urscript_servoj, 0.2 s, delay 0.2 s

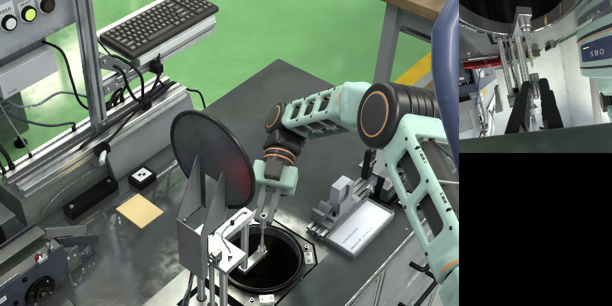R joints 40 77 21 60 18 102 34, 536 -156 115, -40 84 -37, -90 -43 0, 12. Torso joints 255. Camera -4 547 1105, 49 -56 -67, -75 -66 0
servoj([0.7038, 1.3377, 0.3580, 1.0545, 0.3080, 1.7730, 0.5937])
rq_move(217)
set_torso([0.255])

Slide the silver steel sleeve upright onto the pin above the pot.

servoj([0.6983, 1.3727, 0.3514, 1.0304, 0.3018, 1.7642, 0.5820])
rq_move(255)
